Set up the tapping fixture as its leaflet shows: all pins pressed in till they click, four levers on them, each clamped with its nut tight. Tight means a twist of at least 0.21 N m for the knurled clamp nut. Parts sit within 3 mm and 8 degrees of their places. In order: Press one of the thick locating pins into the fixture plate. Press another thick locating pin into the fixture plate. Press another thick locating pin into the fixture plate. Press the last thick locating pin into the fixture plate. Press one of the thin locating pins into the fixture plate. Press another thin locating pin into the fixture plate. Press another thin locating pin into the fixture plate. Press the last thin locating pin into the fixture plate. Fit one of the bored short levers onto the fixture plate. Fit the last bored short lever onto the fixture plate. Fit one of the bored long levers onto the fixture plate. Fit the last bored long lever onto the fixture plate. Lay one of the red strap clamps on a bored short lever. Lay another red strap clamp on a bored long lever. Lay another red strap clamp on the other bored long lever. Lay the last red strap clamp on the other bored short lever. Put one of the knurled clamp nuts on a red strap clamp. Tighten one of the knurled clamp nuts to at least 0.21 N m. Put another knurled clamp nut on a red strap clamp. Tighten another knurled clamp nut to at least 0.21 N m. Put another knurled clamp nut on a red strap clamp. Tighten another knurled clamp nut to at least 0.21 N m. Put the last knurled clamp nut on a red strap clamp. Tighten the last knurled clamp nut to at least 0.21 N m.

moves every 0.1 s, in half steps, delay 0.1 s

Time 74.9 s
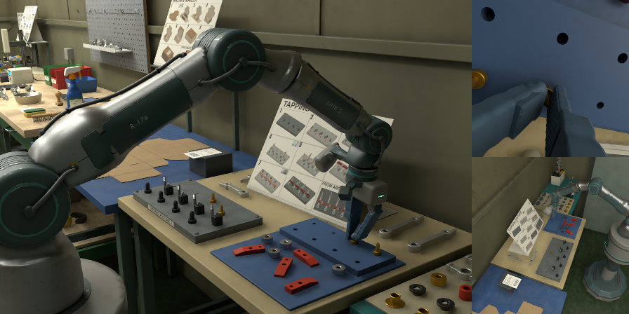C515 R564625534493599511445488583006e495516487

R496468500
R485458510
R469462523
R448472547
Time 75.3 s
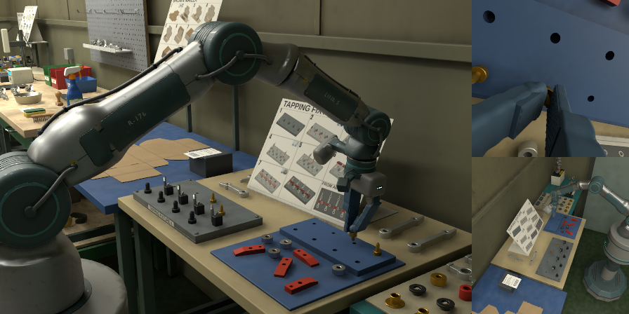C515 R563620535494599511445488583006e493513486

R429482563
R418488573
R415490575
R413490576
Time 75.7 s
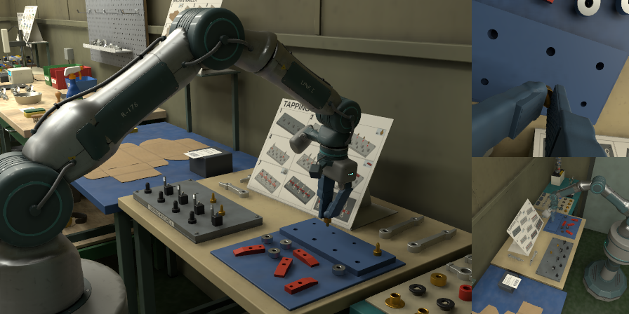C515 R548617549494599510445488583006e485507492

R414490578
R416490577
R415490575
R415490575
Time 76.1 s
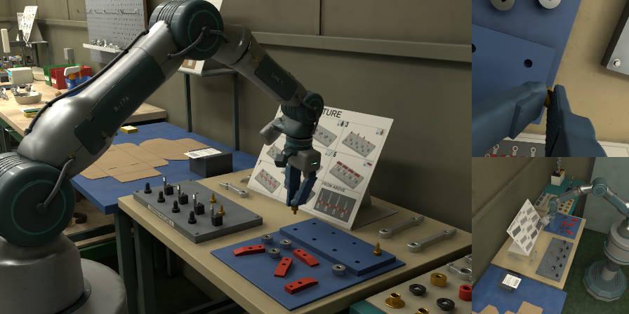C515 R531615565494599510445488583006e476504500

R415490575
R415490575
R416490577
R416490577
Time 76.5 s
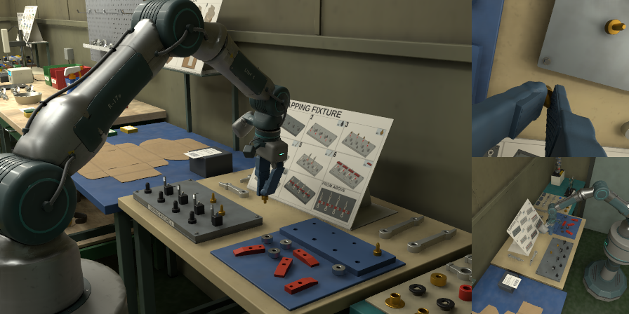C515 R513614582494599510445488583006e467503508

R417490574
R417490574
R416490572
R415490575
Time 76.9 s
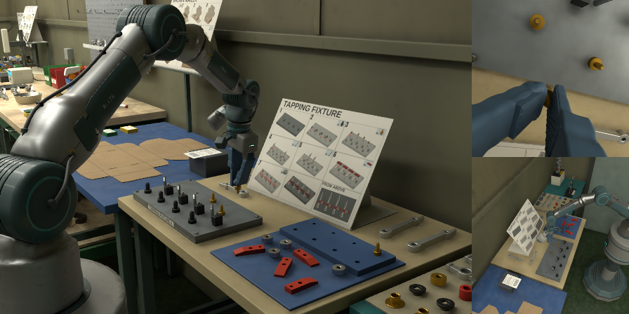C515 R495612598494599510445488583006e458505516

R417488574
R418490573
R421490570
R433492559503500501500
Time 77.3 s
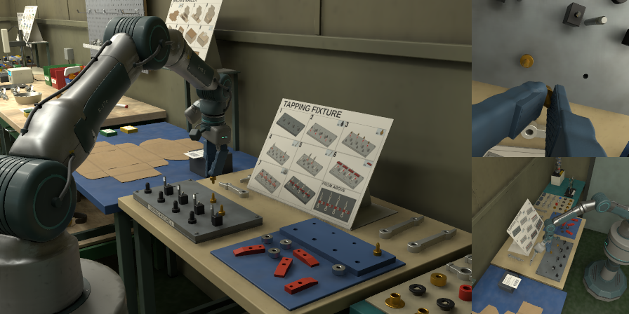C515 R478611614494599510445488583006e449511524

R449496544
R467504528
R479512515
R490508507
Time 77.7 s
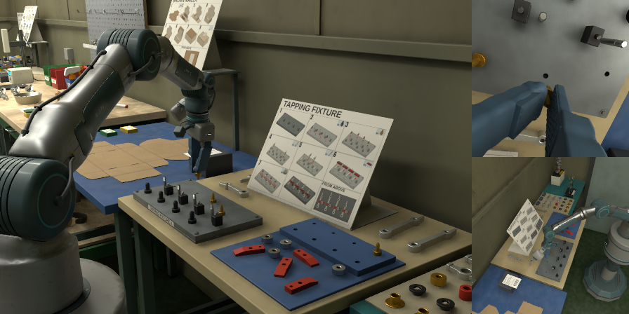C515 R468611623494599510445488583006e444517530

hold
hold
hold
R500496496501500502500
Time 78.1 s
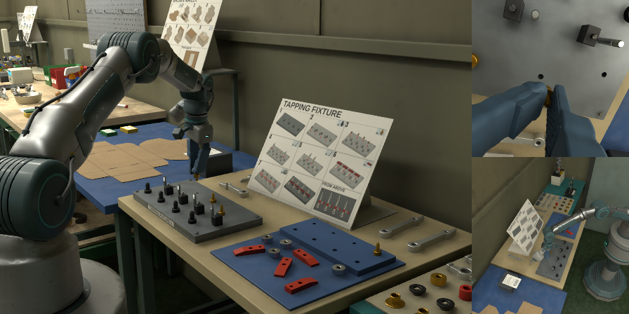C515 R468612624493599511445487583006e444518531

R500498496
R500508496
R500520496503500501500
R499536494
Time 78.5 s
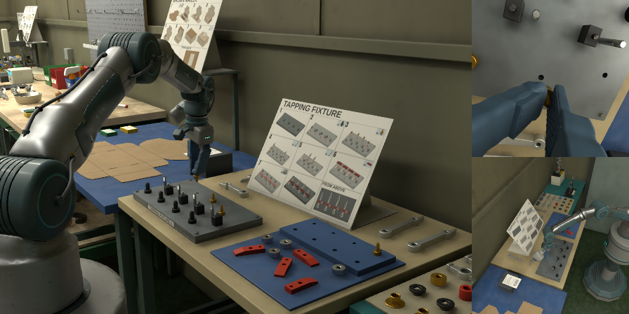C515 R468614624493599511445487583006e444519531

R499542494504500503500
R499538494
R500526496
R498518496502500499500
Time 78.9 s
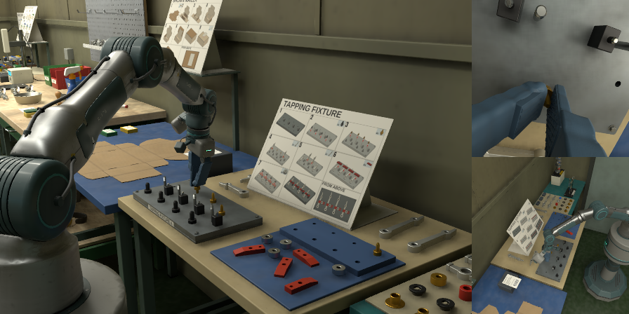C515 R468622624491599513445484582006e445521531

R498518496
R498520496
R500524496
R500522496
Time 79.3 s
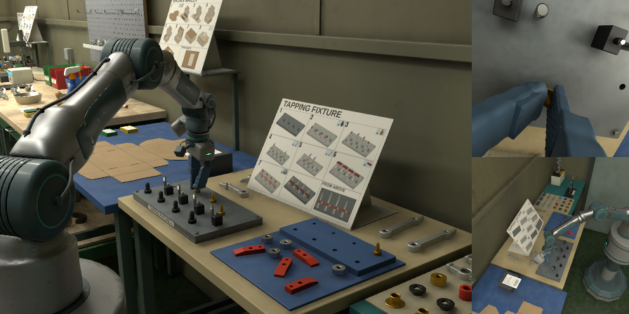C515 R468625624492599514445484582006e445522532

R500514496
R500504496
R500494496
R500492496
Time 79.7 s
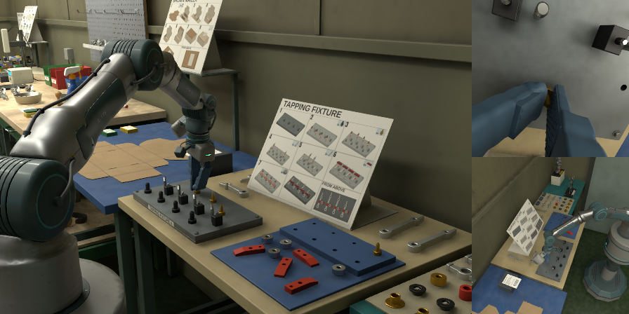C515 R468625624492599514445484582006e445523532

hold
hold
R500494496
R500498496500500500518
hold
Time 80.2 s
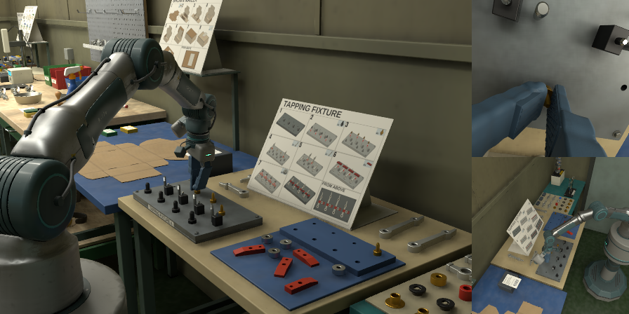C515 R468625624492599513445484582006e445522532

R500500496
hold
hold
hold
R499486498
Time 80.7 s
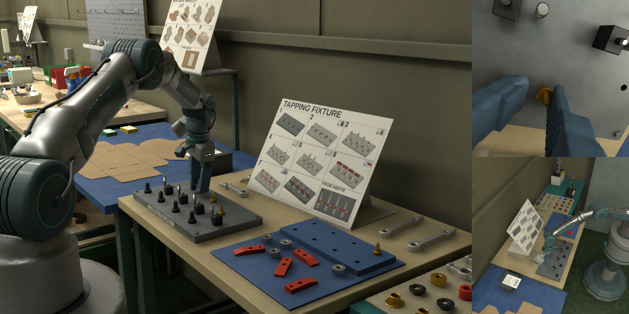C515 R468625624492599513445484582024e445522532

R498468496
R496442493
R494430479
R491444453
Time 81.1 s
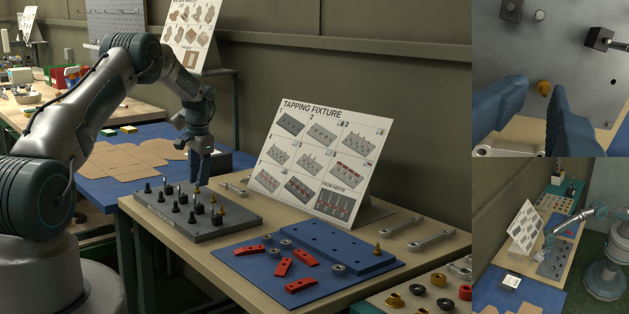C515 R467617623492599513445484582024e445519530

R489468422
R486482402497500499500
R483486392
R481488388
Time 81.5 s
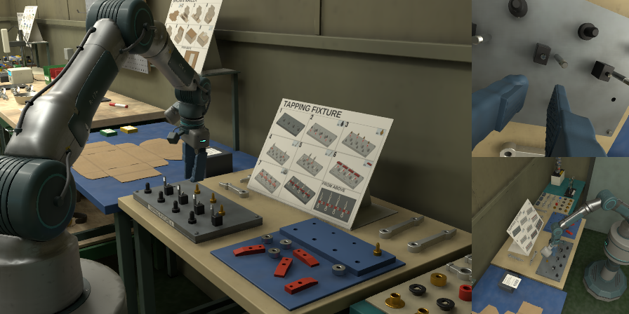C515 R465611607492599513445485582024e442503521

R483490387
R483488387497500499500
R483490387
R481488388496500500500
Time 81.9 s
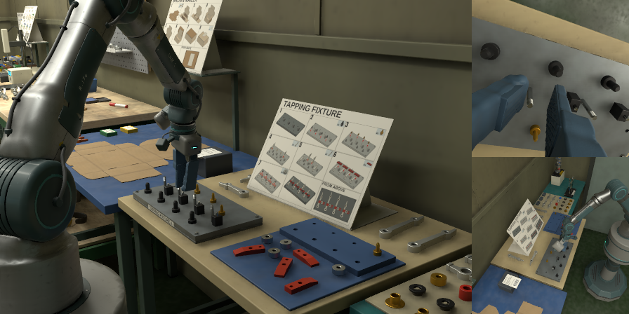C515 R461609584493599513445485582024e440487507

R481490388496500500500
R483490392
R486490397497500499500
R488492414
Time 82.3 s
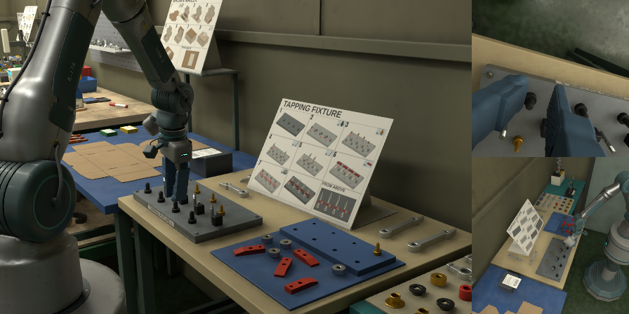C515 R457608562493599512445486582024e436477494

R490496433
R492506454496500500500
R496512471
R497508486
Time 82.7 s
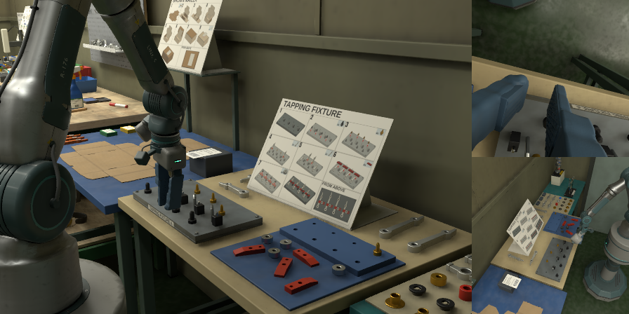C515 R456608549493599511445487583024e434472486

hold
hold
hold
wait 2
R501498497
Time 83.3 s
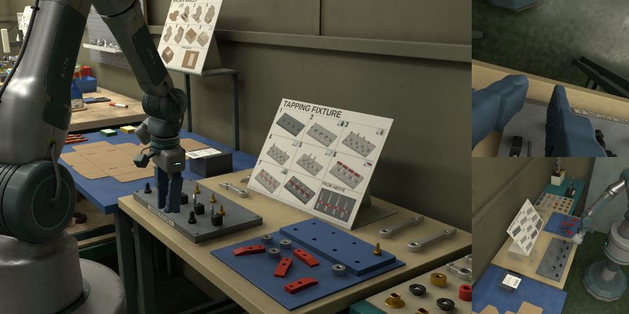C515 R455609548493599510445488583024e434472486

R502498495
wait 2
R501498497
hold
B502502500
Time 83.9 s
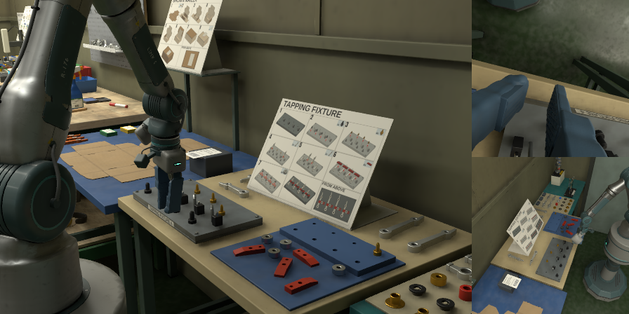C515 R456609548493599510445488583024e435472486

B509507500
B520515500
B531523500
B539529500
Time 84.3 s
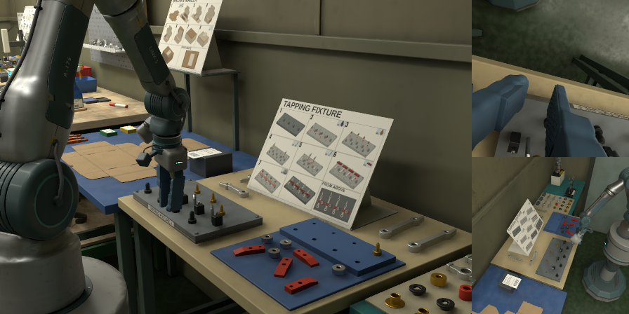C515 R457609552493599510445488583024e436472491

B546534500
B550538500
B553540500
B553539500
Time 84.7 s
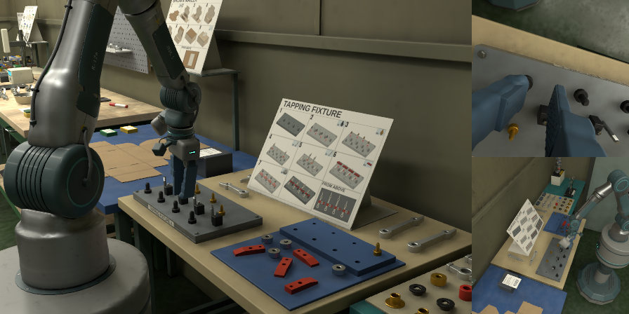C515 R463609575493599510445488583024e442472513

B550537500
B545534500
B539529500
B530523501
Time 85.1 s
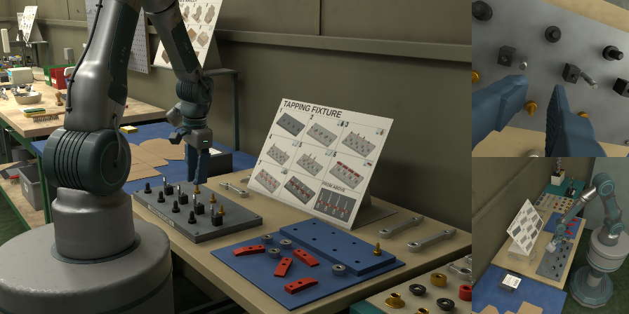C515 R469609600493599510445488583024e448472538

B520515501
B509507500
hold
hold
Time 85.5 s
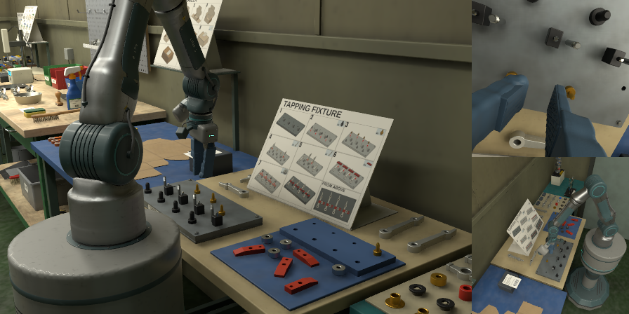C515 R472609612493599510445488583024e450472548

hold
hold
R512498487
R526498471
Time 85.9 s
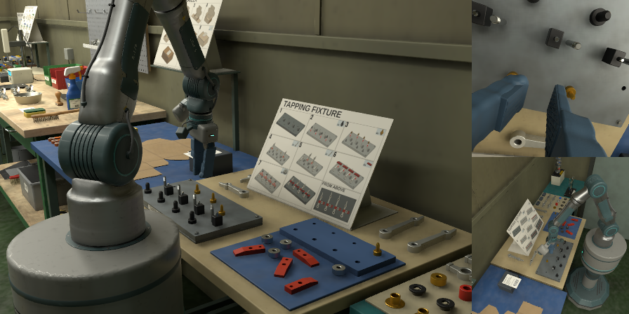C515 R472609611493599510445488583024e451472549

R551500451
R571502437
R582504424
R585504420
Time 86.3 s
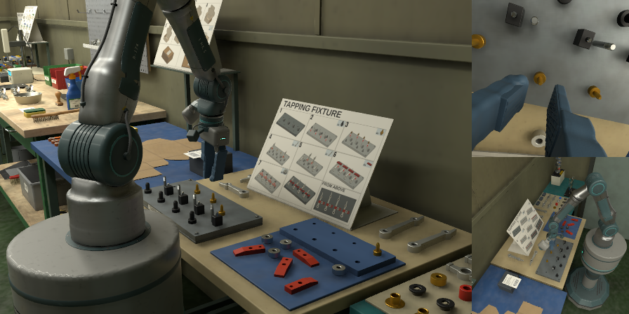C515 R482609603493599510445488583024e455471545

R587504420
R587504420
R587504420
R587504420
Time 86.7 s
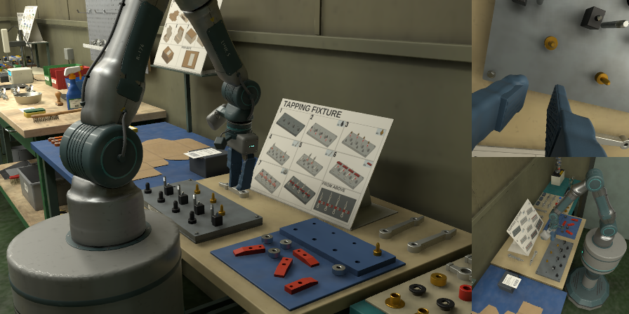C515 R500611586493599511445487583024e463471538

R587504420
R588502421
R588504421
R588504421
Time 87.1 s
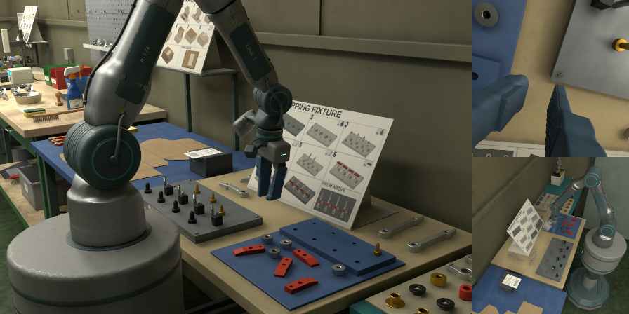C515 R518612570493599511445487583024e473473532

R586504422
R586504422
R588504421
R588504421
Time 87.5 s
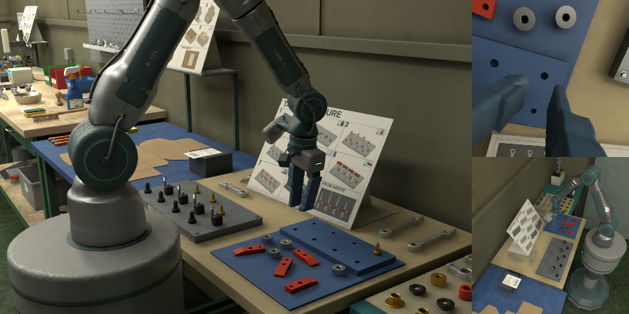C515 R536613553493599511445487583024e483477525

R588504421
R586504422
R587504424
R583504426
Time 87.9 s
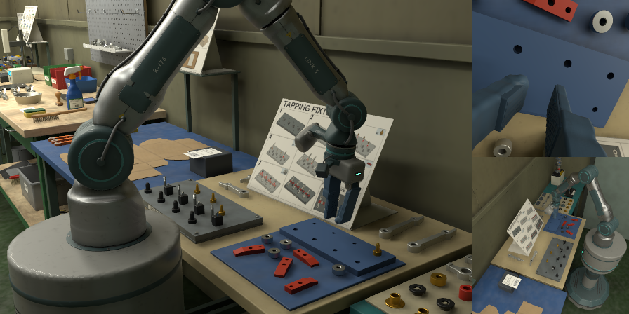C515 R555614537493599511445487583024e493483518

R571502437
R553504450
R535510468
R521516480
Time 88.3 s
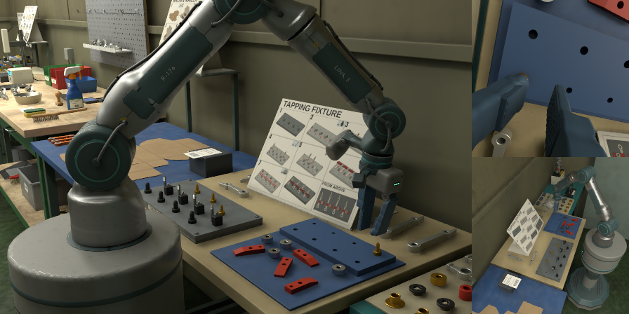C515 R570615523493599510445487583024e502489511

R511510490
hold
hold
hold
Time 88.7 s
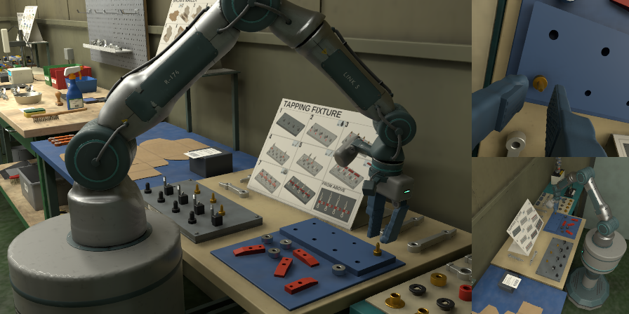C515 R574618520493599510445488583024e505492510

hold
hold
R495496503
hold
hold
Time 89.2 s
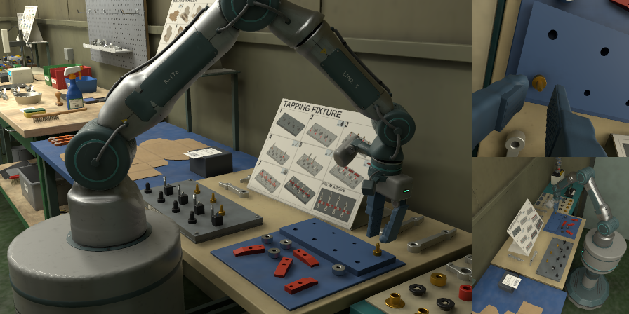C515 R573618521493599510445488583024e505492510

R496498502
hold
R498500501
R500510496
R502522490
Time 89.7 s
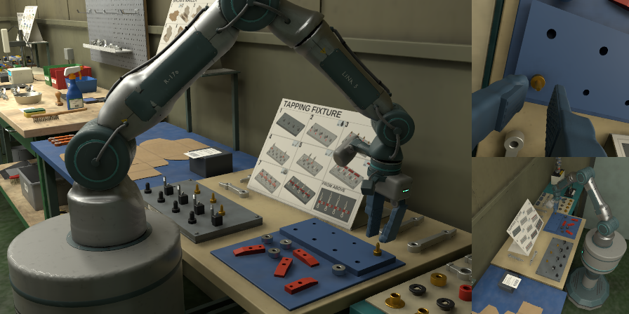C515 R573618521493599510445488583024e505492510

R502530490
R502530495
R499522498
R497510499
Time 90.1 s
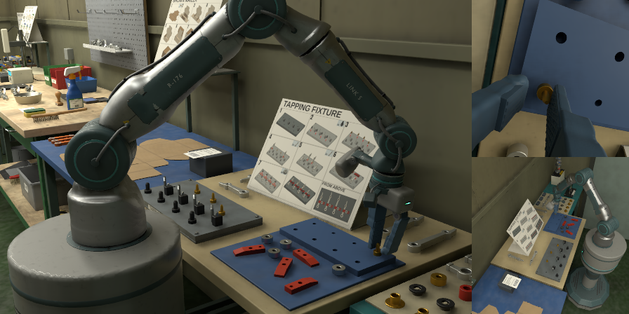C515 R574625519493599510445488583024e508496510

hold
R497500499500500500482
hold
hold
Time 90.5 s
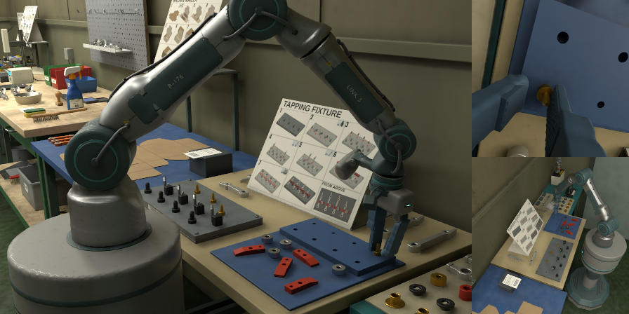C515 R574625519493599510445488583022e508496510

hold
hold
hold
R496500500500500500497
hold
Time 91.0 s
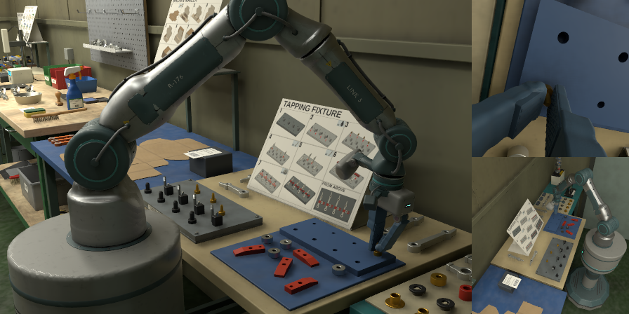C515 R574625519493599510445488583007e509496509

hold
R497484499
R494470501
R484458513
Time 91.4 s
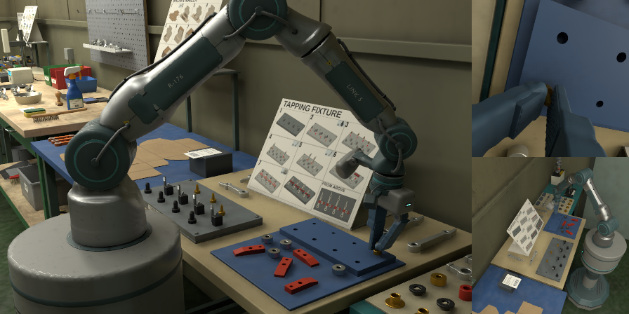C515 R574624519493599510445488583006e508496509

R467460528
R445472551
R429484568
R418488578
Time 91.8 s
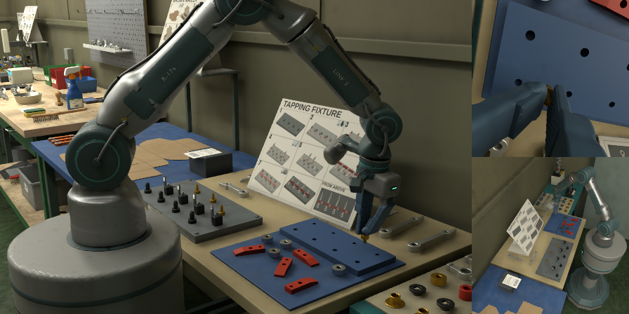C515 R566618527493599510445488583006e502489512

R415488580
R413488580
R413488580
R413490580
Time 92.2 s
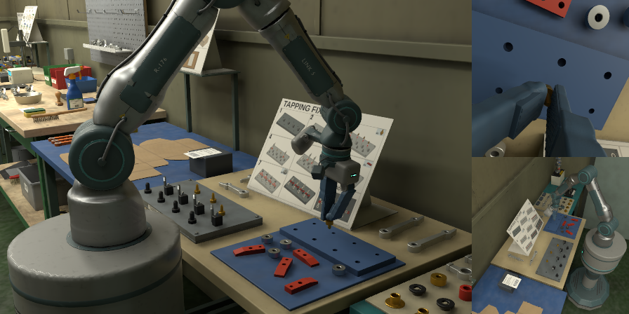C515 R549616544494599510445489583006e492482520

R413490580
R413488580
R413488580
R413490580
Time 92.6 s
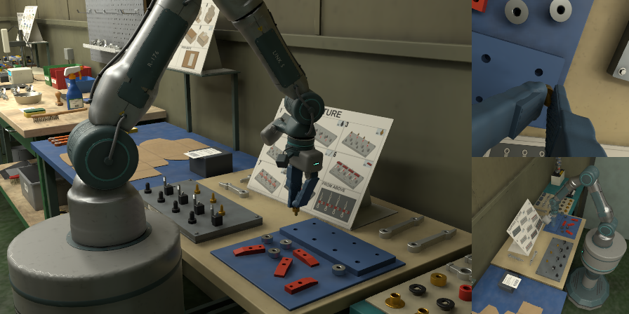C515 R531614561494599509445489583006e482477528

R413490580
R415488580
R416488581
R416490581
